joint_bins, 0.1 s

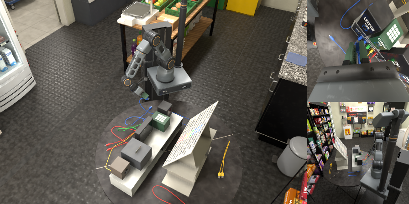R joints 65 24 116 34 75 -6, 288 -246 246, 29 63 -72, 90 6 42, 12. Torso joints 520. Base. Camera 1545 -642 1535, -66 24 -72, 33 94 1

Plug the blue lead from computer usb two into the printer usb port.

134 134 119 133 131 126 0 128 128 128 128
